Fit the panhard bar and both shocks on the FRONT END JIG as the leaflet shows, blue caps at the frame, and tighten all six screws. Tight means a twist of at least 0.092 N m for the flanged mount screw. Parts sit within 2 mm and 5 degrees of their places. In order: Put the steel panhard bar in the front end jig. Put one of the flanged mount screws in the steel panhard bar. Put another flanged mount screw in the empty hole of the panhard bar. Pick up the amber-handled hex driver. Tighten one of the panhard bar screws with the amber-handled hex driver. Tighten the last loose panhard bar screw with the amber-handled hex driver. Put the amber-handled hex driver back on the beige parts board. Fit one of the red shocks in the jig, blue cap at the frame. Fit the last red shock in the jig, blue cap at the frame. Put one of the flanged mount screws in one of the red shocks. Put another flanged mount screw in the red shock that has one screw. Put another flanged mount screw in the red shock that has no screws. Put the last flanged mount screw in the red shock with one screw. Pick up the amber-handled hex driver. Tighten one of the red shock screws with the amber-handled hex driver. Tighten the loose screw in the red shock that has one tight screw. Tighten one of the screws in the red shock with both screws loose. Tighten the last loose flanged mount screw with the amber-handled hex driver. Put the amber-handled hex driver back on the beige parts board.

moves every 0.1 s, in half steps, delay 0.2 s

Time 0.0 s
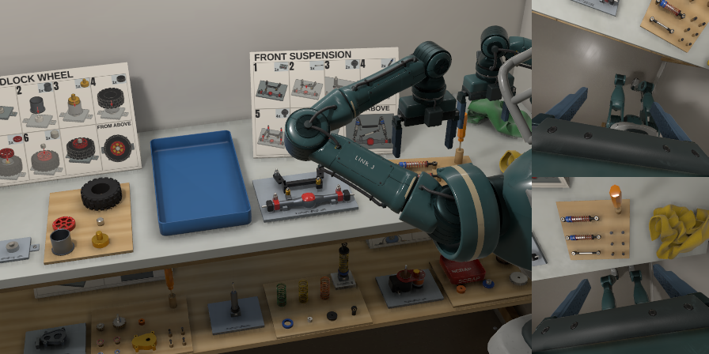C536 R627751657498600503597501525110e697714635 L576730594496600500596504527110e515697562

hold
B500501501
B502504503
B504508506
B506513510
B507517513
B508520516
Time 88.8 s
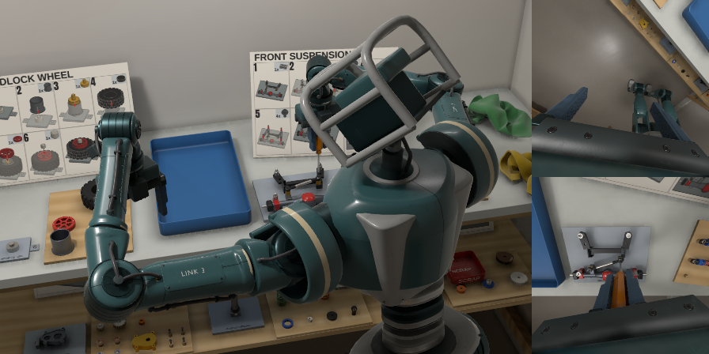C536 R526769661498600502591501541020e599727651 L430730535496600499577504564110e435710470

R501504498500614500500
R503502499500612500500
R503502499500612500500
R501502498500614500500e500496500
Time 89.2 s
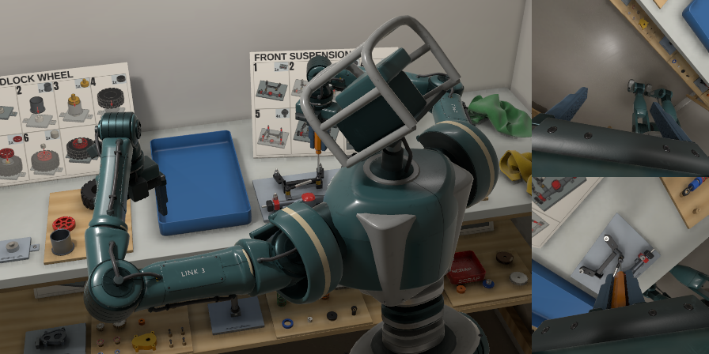C536 R528769660501600503585501448020e599728651 L430730534496600499577504564110e435710470

R501502498500612500500
R501502498500612500500
R498502499500612500500
R498502499500612500500
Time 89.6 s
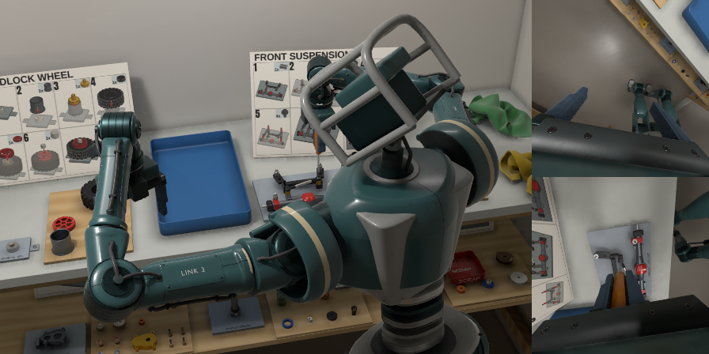C536 R528769658503600501518501402020e600728651 L430730535496600499577504564110e435709469

R498502499500614500500
R498500499500612500500
R498500499500612500500
R498500499500614500500
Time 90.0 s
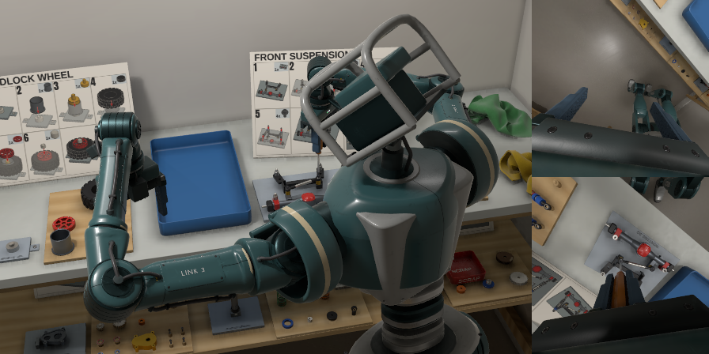C536 R527769656503600498437501422020e600729651 L430730534496600499577504564110e435710469

R498502499501614498500
R497502501501612498500e497496501
R499502502500612500500
R499502502500612500500
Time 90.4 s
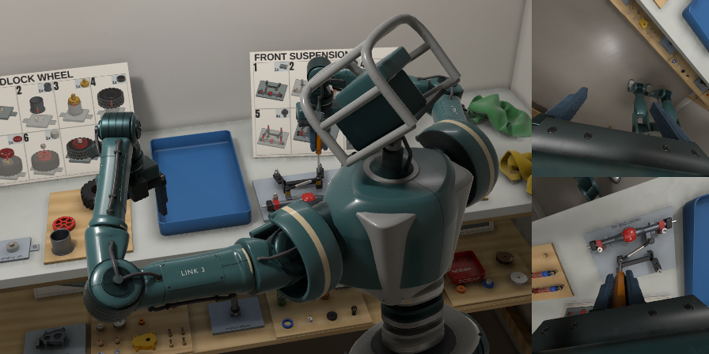C536 R525769656501600497400501496020e599730651 L430730535496600499577504564110e435710469

R499502502500612500500
R499502502498612499500
R499500502498606499500
R500496500501566498500
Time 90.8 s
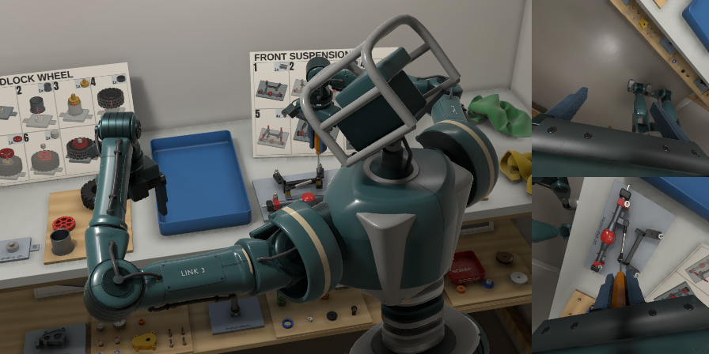C536 R523770657498600497424501565020e599730651 L430730535496600499577504564110e435710469

R503490499501514498500
R503490499500454500500
R504490498500410500500
R501496498500390500500
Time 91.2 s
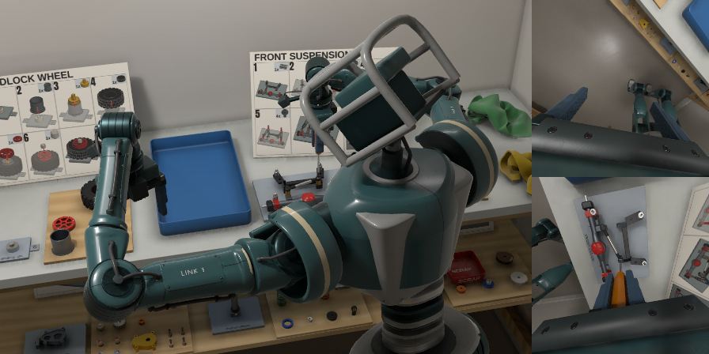C536 R523769659497600498473501596020e598730651 L430730535496600499577504564110e435710469

R500500500500386500500
R500500500500386500500
R503500499500386500500
R503500499500386500500
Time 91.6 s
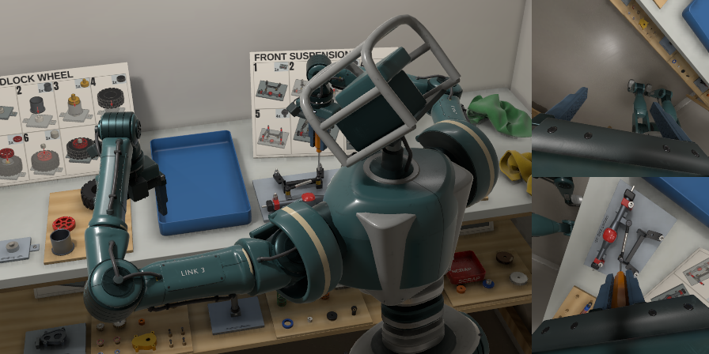C536 R524768657499600497420501560020e599729651 L430730535496600499577504564110e435710469

R502500501502386501500
R501500503502386501500
R502500501500386500500e504490500
R502500501500386500500
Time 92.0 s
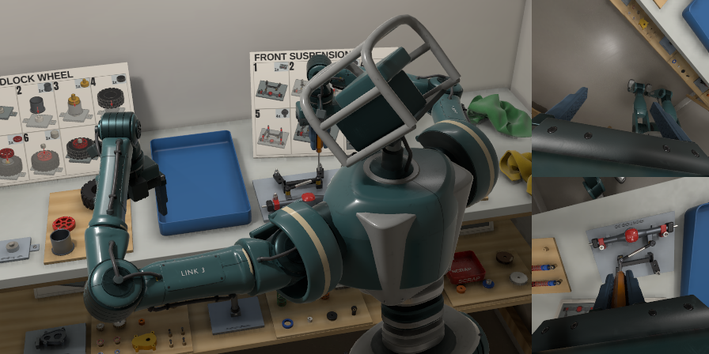C536 R526768656502600498405501468020e599729651 L430730535496600499577504564110e435710469

R501498503500386500500
R499500502500386500500
R499500502500386500500
R499500502500386500500
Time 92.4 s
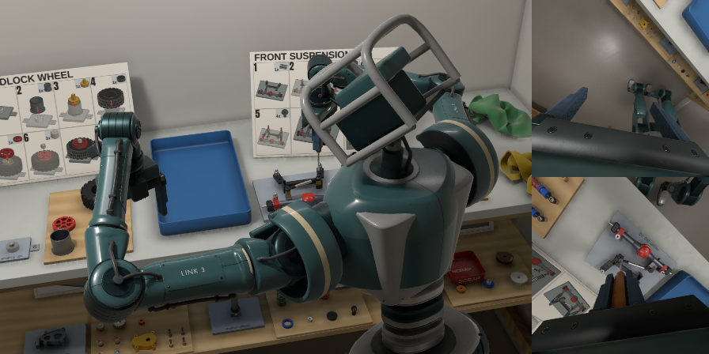C536 R528768657503600500463501407020e600728651 L430730535496600499577504564110e435710469

R499500502500386500500
R499500502500386500500
R499500502500386500500
R499498502500386500500
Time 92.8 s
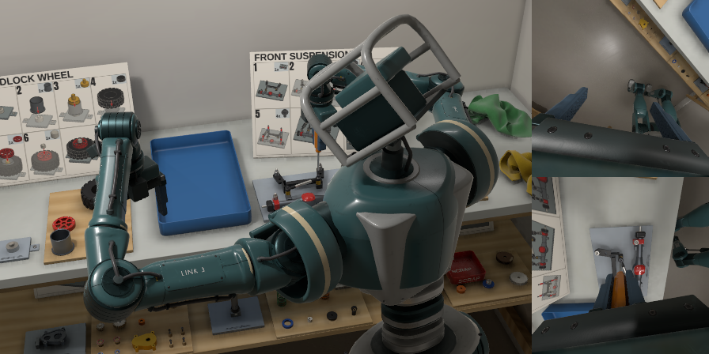C536 R528768658502600502537501407020e599728651 L430730535496600499577504564110e435710469

R499498502500386500500
R498500499500386500500
R498500499500386500500
R498500499500386500500
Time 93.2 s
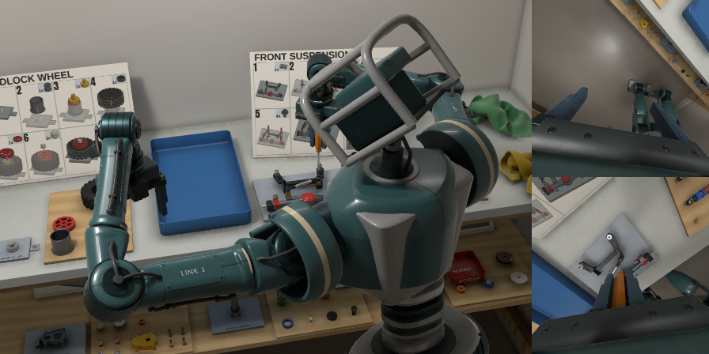C536 R527768660500600503595501468020e599727651 L430730535496600499577504564110e435710469

R497500501500386500500
R498500499500386500500
R498500499500394500500e497492501
R498500499500434500500
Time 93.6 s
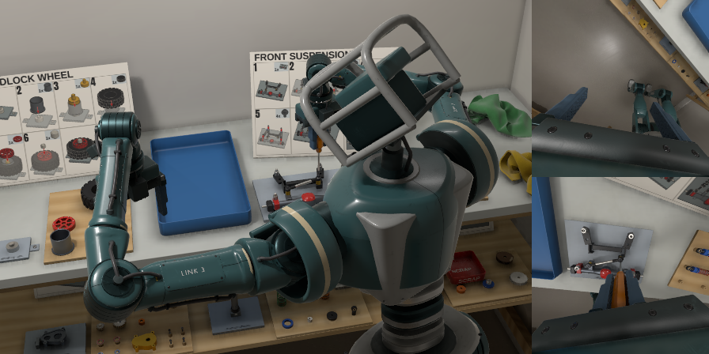C536 R525768661497600501580501560020e599727651 L430730535496600499577504564110e435710469

R500500500500478500500
R501500498500496500500
hold
R500500500
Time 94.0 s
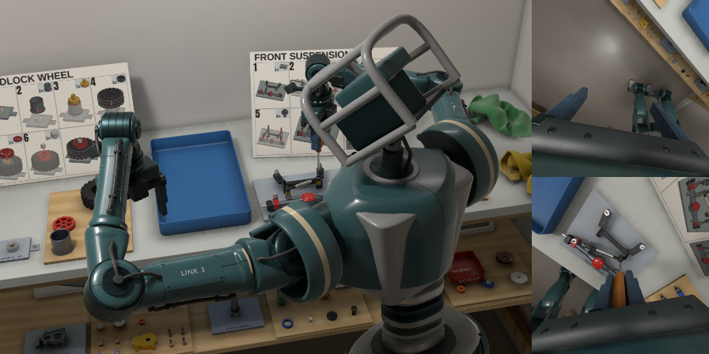C536 R524768660497600500540502591020e599726651 L430730535496600499577504564110e435710469

hold
hold
R500508500
R500514500501508498500
R500510500501548498500
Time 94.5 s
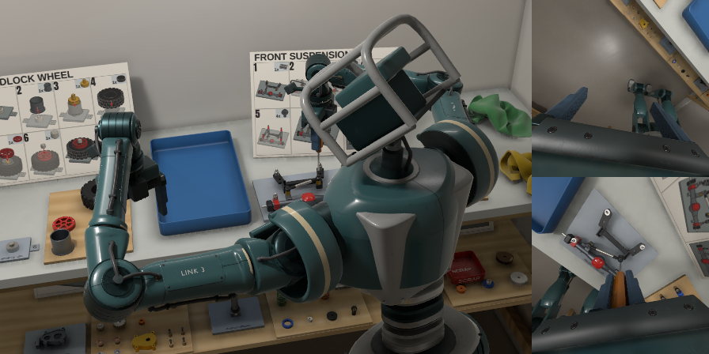C536 R524768660497600500540501592020e599726651 L430730535496600499577504564110e435710469

R502504501500590500500
R502504501500610500500
R502504501500616500500
R502504501500616500500
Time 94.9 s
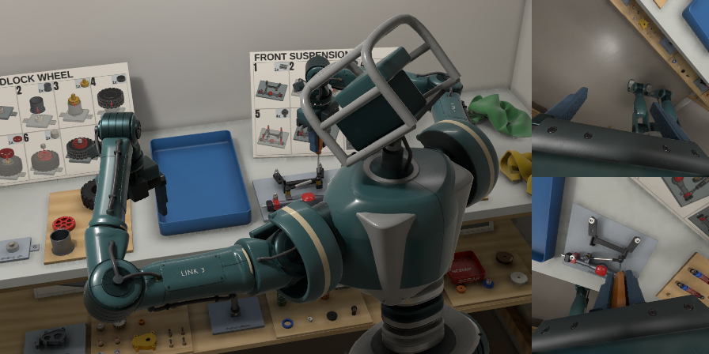C536 R525770661497600501569501573020e599727651 L430730534496600499577504564110e435710469

R502504501500616500500
R502504501500614500500
R503504499500616500500
R503504499500616500500
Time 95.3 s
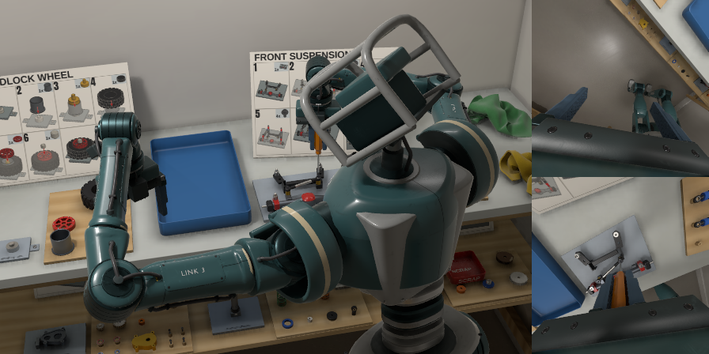C536 R527770661500600503599501484020e599728651 L430730534496600499577504564110e435710469

R501504498500616500500e507498500
R501504498500616500500
R500504500500616500500
R500504500500614500500
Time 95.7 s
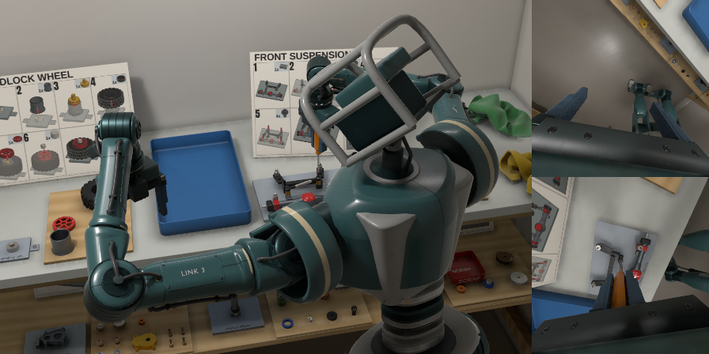C536 R528770659502600502552501414020e599728651 L430730534496600499577504564110e435710469

R498502499502616501500
R498502499502616501500
R498504499502616501500
R498504499500614500500
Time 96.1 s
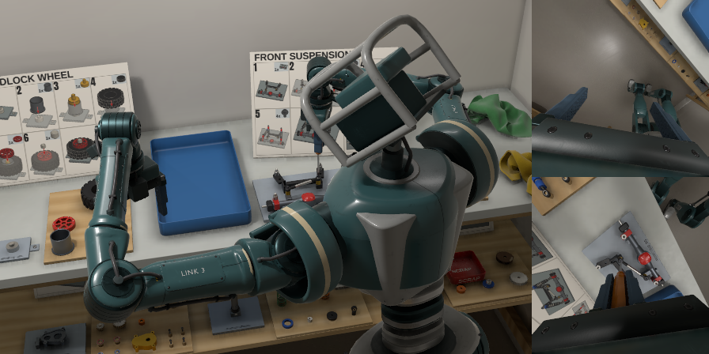C536 R527770657503600500468501405020e599729651 L430730534496600499577504564110e435710469

R500502500500616500500
R500504500500616500500
R498504499500616500500
R497504501501616498500
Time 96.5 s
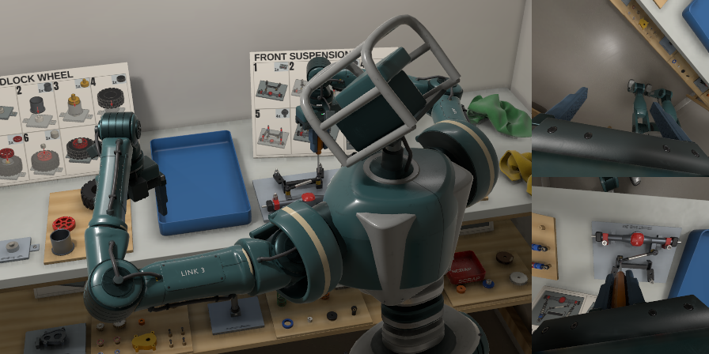C536 R526770656502600497407501463020e599730651 L430730535496600499577504564110e435710469

R497504501501614498500e500498500
R499504502500614500500
R499502502500614500500
R499502502500614500500
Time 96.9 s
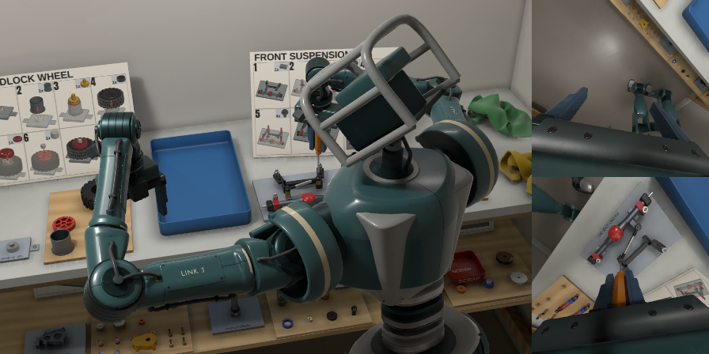C536 R524770657500600497412501547020e598730651 L430730534496600499577504564110e435710469

R499502502500606500500
R499496502500566500500
R500492500500516500500
R500490500500456500500
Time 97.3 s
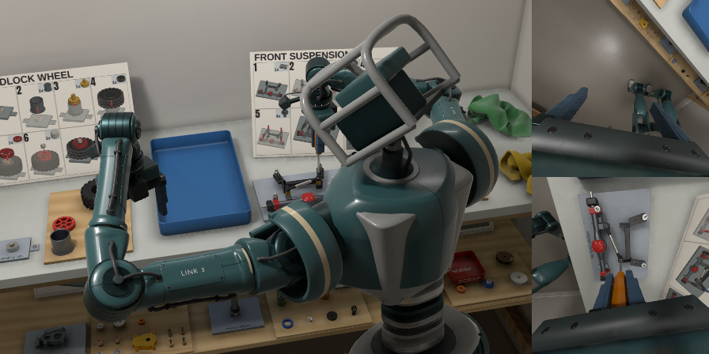C536 R523770659497600498466501594020e598731651 L430730535496600499577504564110e435710469

R501492498500408500500
R501498498501390498500
R501500498501388498500
R501500498500386500500
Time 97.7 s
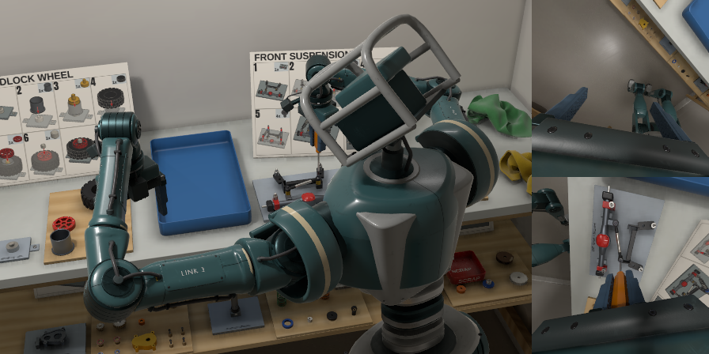C536 R523768658498600498443501582020e598730651 L430730535496600499577504564110e435710469

R503500499500386500500
R502502501500386500500
R502502501500386500500
R502500501500386500500
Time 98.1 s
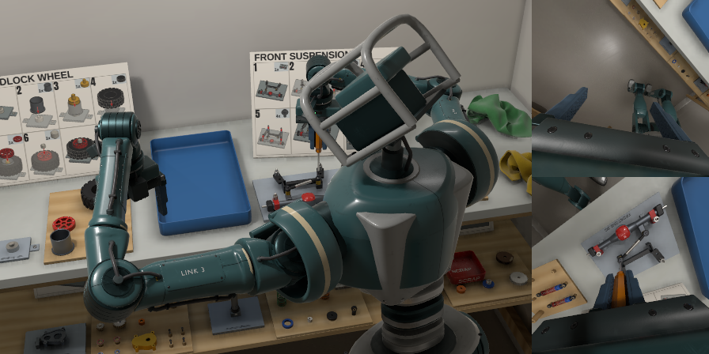C536 R525768656501600498400501500020e598730651 L430730535496600499577504564110e435710469

R502500501500386500500
R501500503500388500500
R501500503500386500500
R502500501500386500500
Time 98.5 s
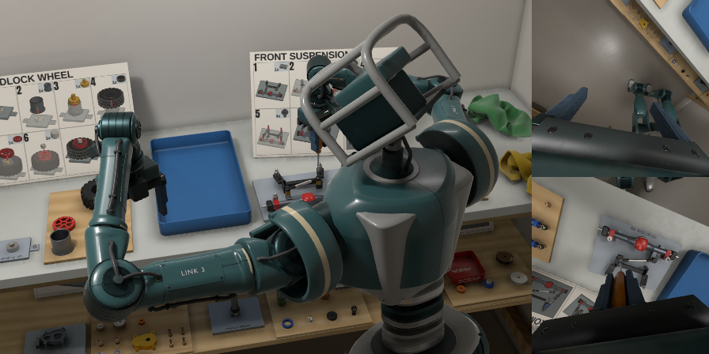C536 R527769656503600499435501424020e599729651 L430730535496600499577504564110e435710469

R502498501500386500500
R502498501500386500500e502488501
R499500502500386500500
R499500502500386500500
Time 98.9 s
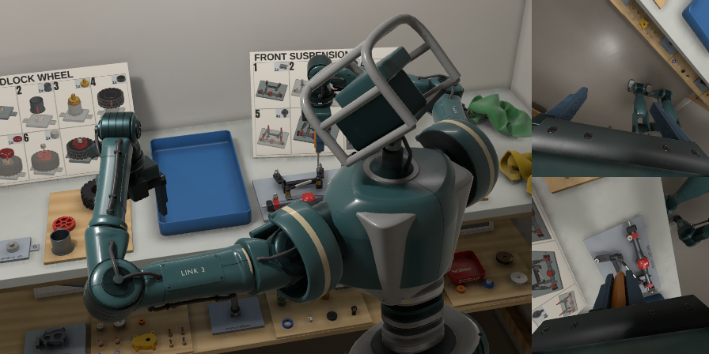C536 R528769657503600501505501400020e599729651 L430730535496600499577504564110e435710469

R497500501500386500500
R497498501500386500500
R497498501501386498500
R499500502501386498500
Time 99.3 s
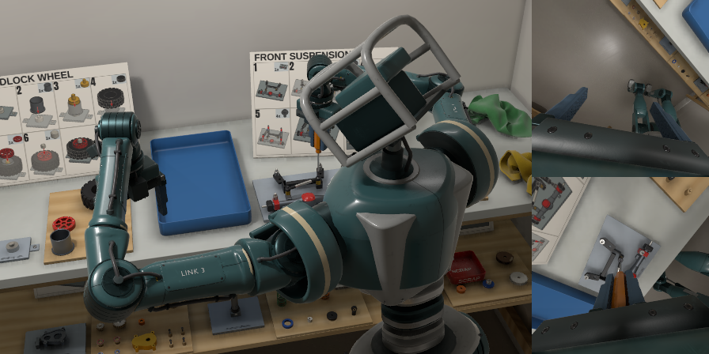C536 R528769660500600503585501448020e599728651 L430730535496600499577504564110e435710469

R499500502500386500500
R497500501500386500500
R498498499500386500500
R498500499500386500500
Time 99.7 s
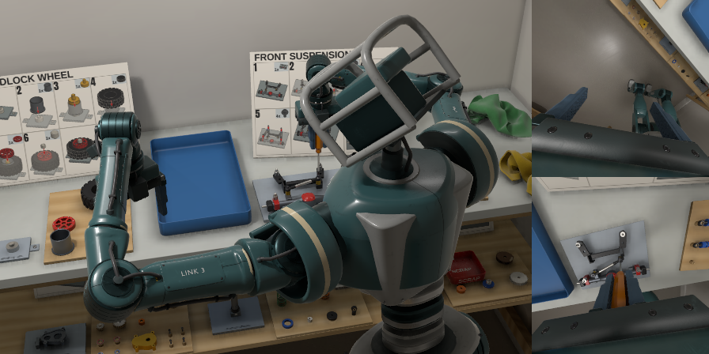C536 R526768661498600503595501531020e599727651 L430730535496600499577504564110e435710469

R499500497500394500500
R499500497501434498500
hold
R500500500500496500500
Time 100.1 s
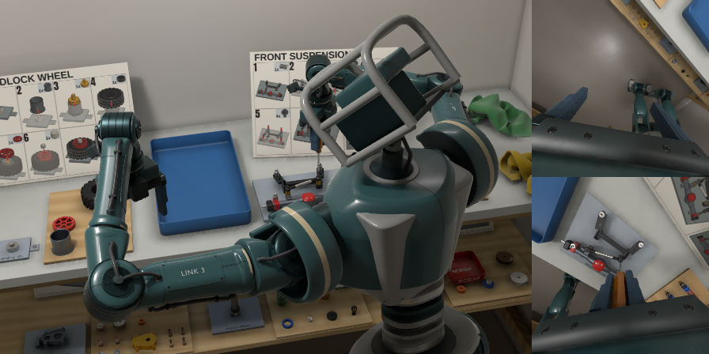C536 R524768660497600501545501589020e599727651 L430730535496600499577504564110e435710469

hold
hold
hold
hold
R500506500
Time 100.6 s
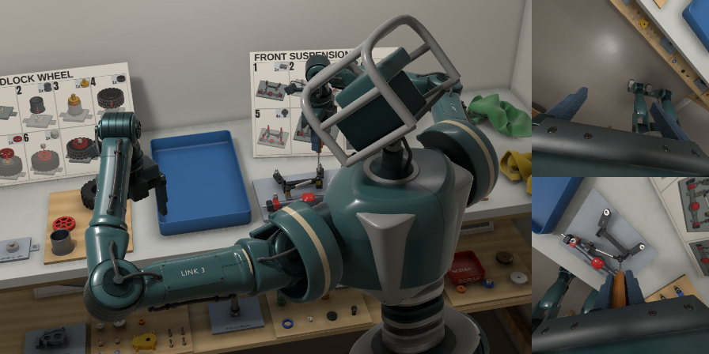C536 R524768660497600501541500591020e599727651 L430730535496600499577504564110e435710469

R500510500500508500500
R500508500500548500500
R502504501500590500500
R502502501500610500500e500500500
R502502501500614500500
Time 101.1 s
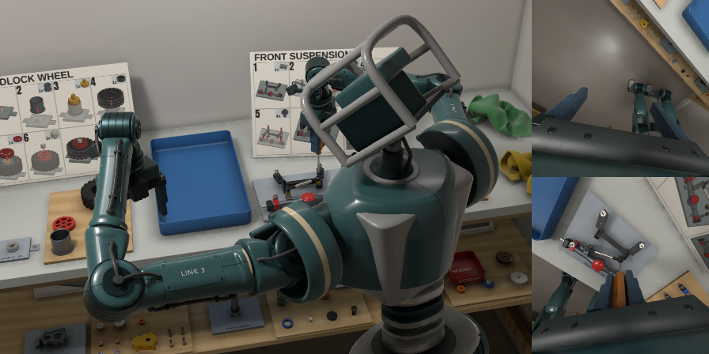C536 R524770660497600501554500584020e599728651 L430730535496600499577504564110e435710469

R502502501500614500500
R502502501499612502500
R502502501499614502500
R501502498500614500500
